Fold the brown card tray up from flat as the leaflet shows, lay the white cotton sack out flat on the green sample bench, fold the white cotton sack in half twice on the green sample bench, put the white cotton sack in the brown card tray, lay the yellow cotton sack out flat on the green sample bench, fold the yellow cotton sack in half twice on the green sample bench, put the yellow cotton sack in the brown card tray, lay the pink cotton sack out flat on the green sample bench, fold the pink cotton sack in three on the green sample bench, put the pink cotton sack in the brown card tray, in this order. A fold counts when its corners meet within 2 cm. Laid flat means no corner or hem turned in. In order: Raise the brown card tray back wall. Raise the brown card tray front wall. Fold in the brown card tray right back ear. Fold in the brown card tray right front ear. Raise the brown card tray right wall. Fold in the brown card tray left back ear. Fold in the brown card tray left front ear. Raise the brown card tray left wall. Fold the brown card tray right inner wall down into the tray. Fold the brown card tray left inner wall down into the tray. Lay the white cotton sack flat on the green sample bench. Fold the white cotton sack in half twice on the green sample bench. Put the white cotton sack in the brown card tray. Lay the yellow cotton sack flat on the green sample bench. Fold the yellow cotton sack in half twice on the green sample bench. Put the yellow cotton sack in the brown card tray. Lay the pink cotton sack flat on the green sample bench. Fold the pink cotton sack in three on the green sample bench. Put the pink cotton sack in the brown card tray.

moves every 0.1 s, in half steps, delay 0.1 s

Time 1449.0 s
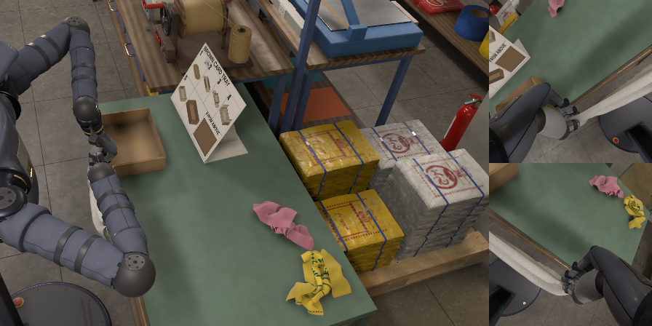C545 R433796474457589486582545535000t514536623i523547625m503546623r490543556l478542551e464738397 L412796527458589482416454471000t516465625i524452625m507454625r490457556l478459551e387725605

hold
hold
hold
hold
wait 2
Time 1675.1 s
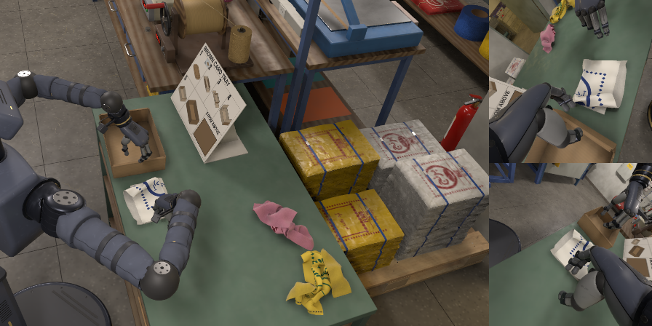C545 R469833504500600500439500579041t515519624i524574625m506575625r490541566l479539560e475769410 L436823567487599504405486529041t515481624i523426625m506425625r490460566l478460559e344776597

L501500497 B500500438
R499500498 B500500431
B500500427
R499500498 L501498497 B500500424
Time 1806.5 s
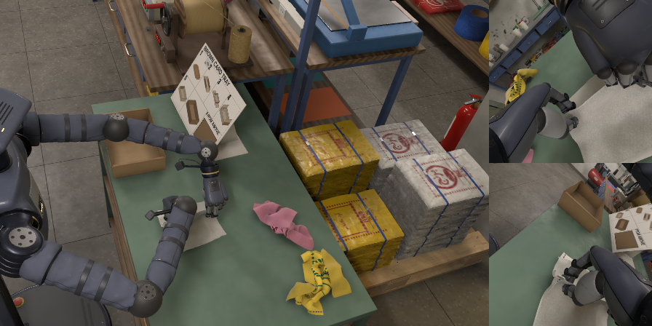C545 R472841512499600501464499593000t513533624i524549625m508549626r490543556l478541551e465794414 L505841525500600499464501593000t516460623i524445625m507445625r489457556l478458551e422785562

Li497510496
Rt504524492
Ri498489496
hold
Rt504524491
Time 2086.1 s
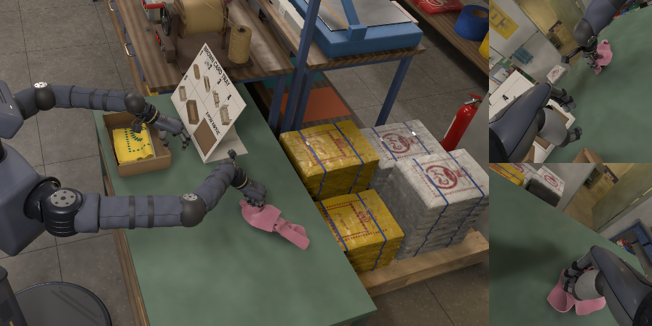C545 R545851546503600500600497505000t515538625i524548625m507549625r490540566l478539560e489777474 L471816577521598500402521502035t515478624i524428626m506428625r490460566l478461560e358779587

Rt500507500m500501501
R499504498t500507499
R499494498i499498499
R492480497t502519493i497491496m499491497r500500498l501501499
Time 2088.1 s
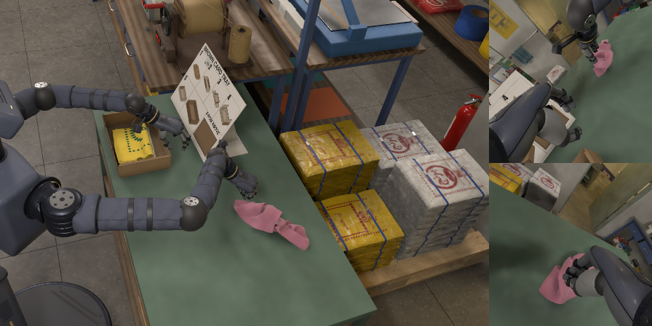C545 R535838545503600500600497501000t515548622i522554626m506551623r490541562l478540556e490771467 L471816577521598500402521502035t515478624i524428626m506428625r490460566l478461560e358779587

R502516508500522500500t499480502i501514501r500500502l500500502e496504536
R504516507500524500500i501508500e494504537
R503514510499524498500t500497500m500502500r500500501e491504536
R502516508499524498500
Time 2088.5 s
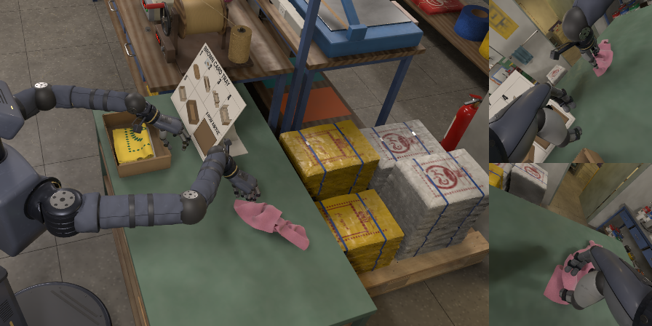C545 R535841546503600500599497487032t515524624i524570626m507571625r490540565l478540558e489773474 L471816578521598500402521502035t515478624i524428626m506428625r490460566l478461560e358779587

R503520505500518500500l501499501
R502522504500512500500
R501524502
R500526500500502500500
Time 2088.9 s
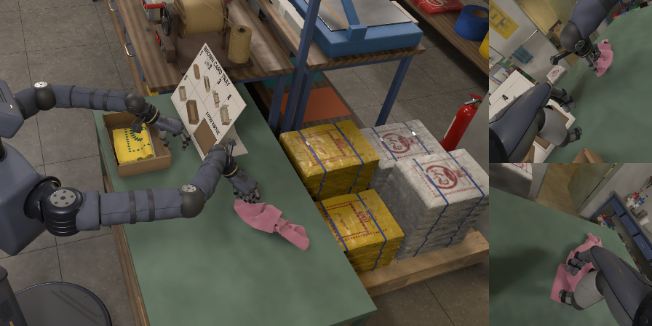C545 R536845548503600499596497471035t515522624i524572625m506572625r490540566l479539560e488775481 L471816578521598500402521502035t515478624i524428626m506428625r490460566l478461560e358779587

R500522500
R498516501
R500508500
hold
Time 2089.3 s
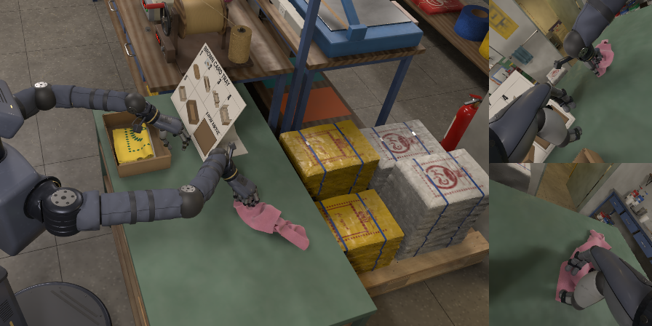C545 R536850548503600499595497470035t515522624i524572625m506572625r490540566l479539560e487777482 L471816578521598500402521502035t515478624i524428626m506428625r490460566l478461560e358779587

hold
hold
hold
hold
R500502500499500498500
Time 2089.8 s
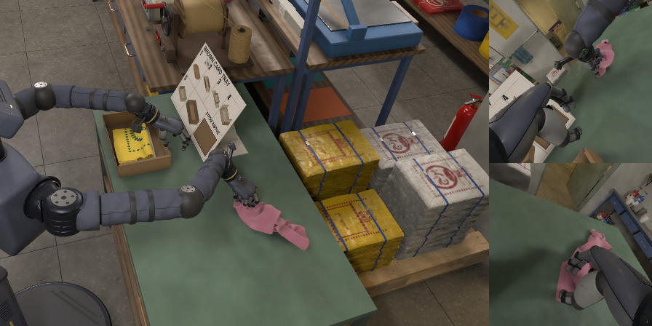C545 R536850548503600499595497470035t515522624i524572625m506572625r490540566l479539560e487778482 L471816578521598500402521502035t515478624i524428626m506428625r490460566l478461560e358779587

R498504501499500494500
R498506501498500492500m500501500
hold
Rt501500500
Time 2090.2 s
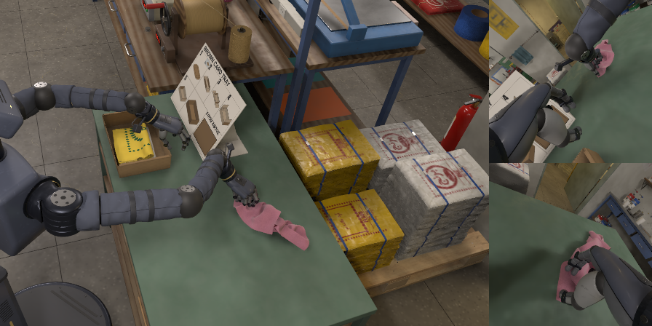C545 R536850548507600499595493470035t514522624i524572625m506572625r490540566l479539560e487778483 L471816577521598500402521502035t515478624i524428626m506428625r490460566l478461560e358779587

R500508500
hold
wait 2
R502510499499500503500t502500500
R502512499500500504500
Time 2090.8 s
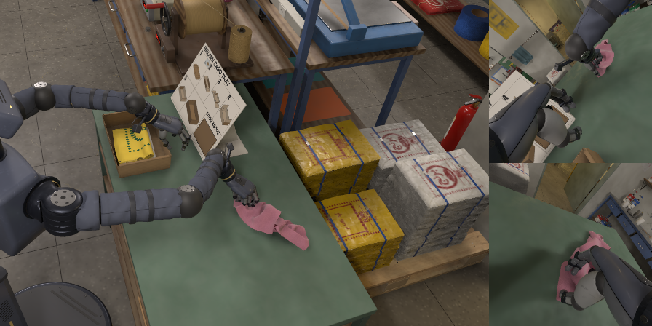C545 R536850548507600499595493470035t514522624i524572625m506572625r490540566l479539560e487778483 L471816577521598500402521502035t515478624i524428626m506428625r490460566l478461560e358779587

R502512499500500504500
Rm500499500
R500510500
Rt502500501
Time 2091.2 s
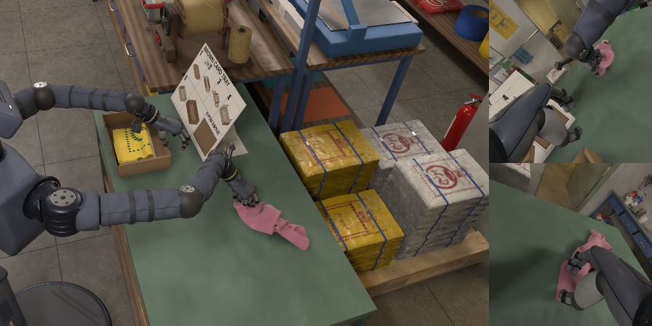C545 R536851548504600499595496470035t515522624i524572625m506572625r490540566l479539560e487778483 L471816577521598500402521502035t515478624i524428626m506428625r490460566l478461560e358779587

hold
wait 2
R502510499
Rt501505500i500495500m500495500
Rt500505500
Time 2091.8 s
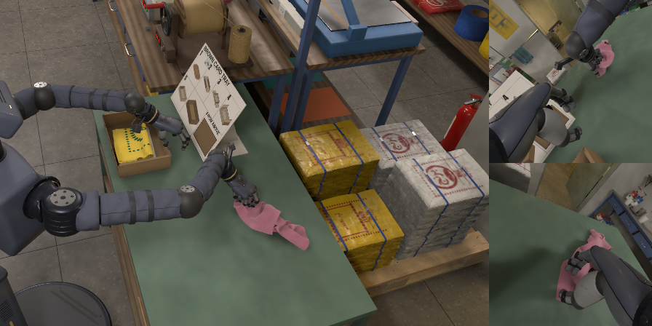C545 R536851548504600499595496470034t515522625i524572625m506571625r490540566l479539560e487778482 L471816577521598500402521502035t515478624i524428626m506428625r490460566l478461560e358779587

Rt500505500i500495500m500495500
Rt500505500i500495500m500495500
Rt500505500i500495500m500495500
Rt500505500i500495500m500495500
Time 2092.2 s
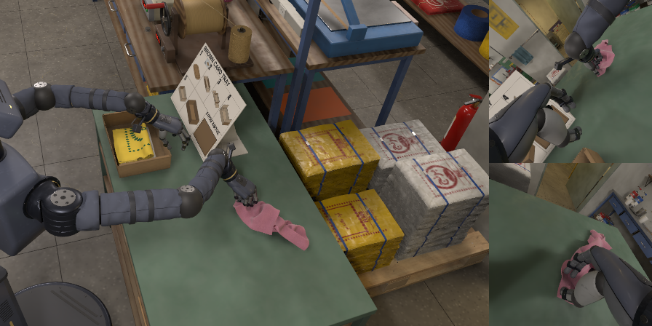C545 R536851548504600499595496470022t515528625i524565625m506565625r490540566l479539560e487778482 L471816577521598500402521502035t515478624i524428626m506428625r490460566l478461560e358779587

Rt500505500i500495500m500495500
Rt501505500i500495500m500495500
Rt501505500i500495500m500495500
R500512500t501505500i500494500m500495500
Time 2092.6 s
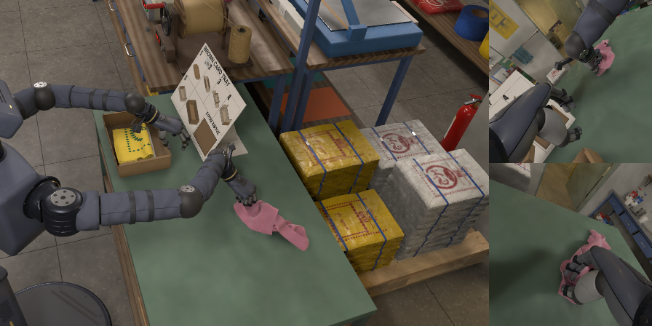C545 R536851548504600499595496470011t514533625i524559626m506559625r490540566l479539560e487778482 L471816577521598500402521502035t515478624i524428626m506428625r490460566l478461560e358779587

Rt501506500i500494500m500494500
Rt500505500i500494500m500495500
R501510497t500505500i499493499m500495500
Rt500501499i499492498m500494499
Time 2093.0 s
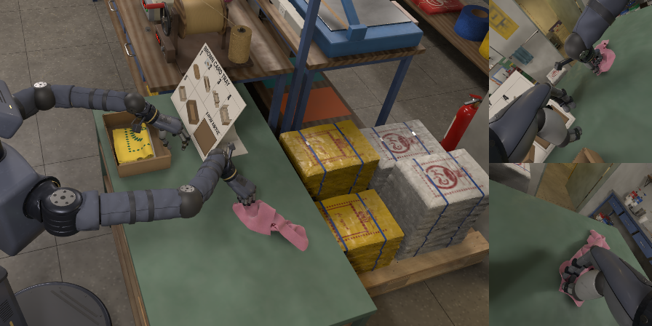C545 R536850548504600499595496470002t515537625i525554627m507554626r490540566l479539560e487778483 L471816577521598500402521502035t515478624i524428626m506428625r490460566l478461560e358779587

Rt500505499i499496499m500498499
Rt501511497i498494498m499496498r500500499l500501499
Rt501516496i498494498m499494497r500500497l500500497
Rt502516495i498493497l501500497
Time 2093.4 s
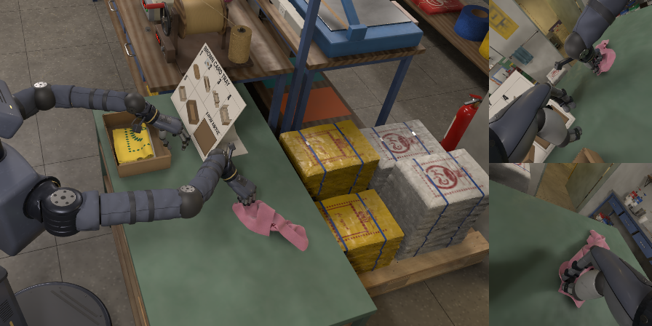C545 R536850548504600499595496470001t514536625i524551626m507553626r490540566l479539560e487778482 L471816577521598500402521502035t515478624i524428626m506428625r490460566l478461560e358779587

Rr500500497l501500497
Rr500500497l501501497
R500512500r500500497
hold
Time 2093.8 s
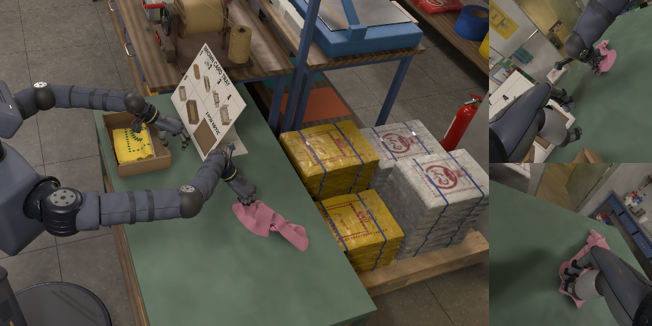C545 R536850548504600499595496470000t515537625i525551626m507553626r490540561l479540555e487778482 L471816577521598500402521502035t515478624i524428626m506428625r490460566l478461560e358779587

R500508500t501508497i499499499m499499498
R500500500t500491499i501515501m500515500r500500502l500500502
R494484501t500477500i501527501m500524500r500500504
R485464501501500502500t500474500i500523500m500526500
R479456502i498518499l500500502
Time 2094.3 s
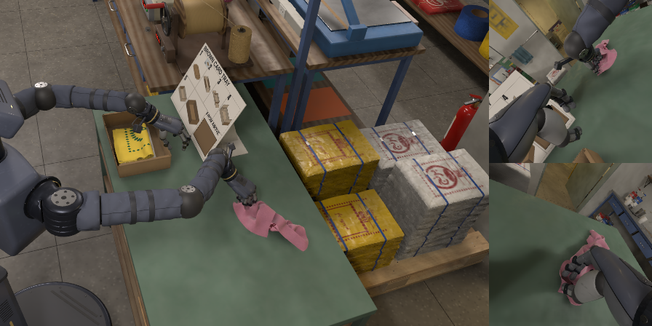C545 R536850548504600498595496470010t515535624i525559626m507560625r491540562l479540556e487777482 L471816578521598500402521502035t515478624i524428626m506428625r490460566l478461560e358779587

R479462504499498503500r500500502
R487478502499498503500i499505499l500500502
R496492502501500502500m500501500
hold
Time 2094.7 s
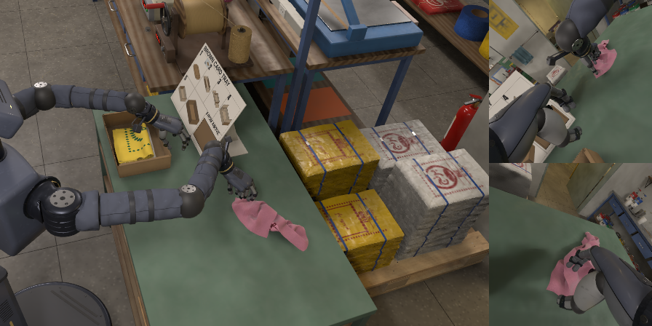C545 R532842548502600499596497471055t515512624i524582626m506582625r491540565l479540558e488774480 L471816577521598500402521502035t515478624i524428626m506428625r490460566l478461560e358779587

Rl500499501
hold
hold
R505504502500496500500t500503500i500497500m500498500
